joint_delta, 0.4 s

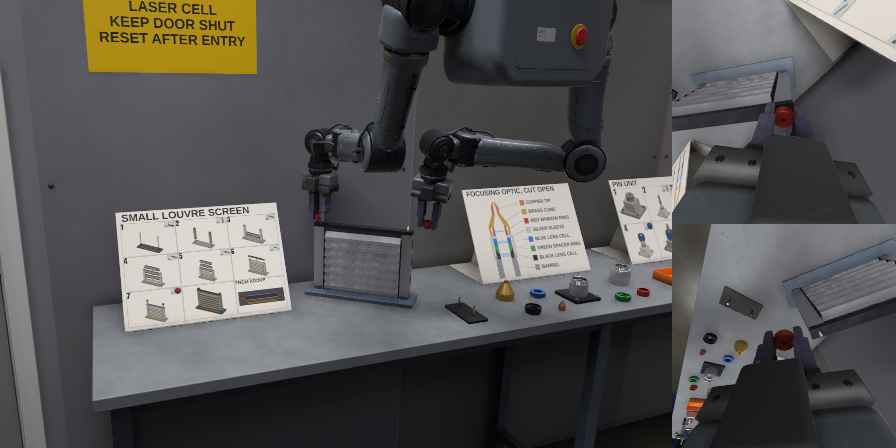R joints -3 13 -50 112 -26 -98 -46, 271 -18 247, 16 -7 -98, 83 55 9, 27. L joints 21 -6 -16 69 45 -91 83, 529 155 228, 0 -1 -100, 93 36 0, 27. Torso joints 741. Base. Camera -867 986 643, 82 -52 -26, -53 -85 2

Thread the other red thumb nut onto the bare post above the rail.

R463412629488431473256487 L500499501499500502500488 B500500500
